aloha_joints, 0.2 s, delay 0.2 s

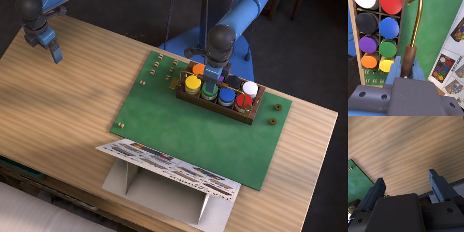R joints 9 31 79 0 -109 2, 602 -302 233, 0 0 -100, -20 -98 0, 94. L joints 0 -1 117 -1 -107 96, 444 216 196, 15 1 -99, 98 10 15, 23. Torso joints 815. Base. Camera 1191 489 1614, -38 -21 -90, -48 88 0
[-0.009, -0.024, 2.035, -0.014, -1.864, 1.671, 0.24, 0.163, 0.536, 1.374, -0.003, -1.909, 0.043, 1.00, 0.815, 0.000, 0.000, 0.000]

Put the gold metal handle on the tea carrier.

[0.022, -0.205, 2.196, -0.012, -1.851, 1.643, 0.10, 0.163, 0.538, 1.369, -0.004, -1.906, 0.043, 1.00, 0.815, 0.000, 0.000, 0.000]
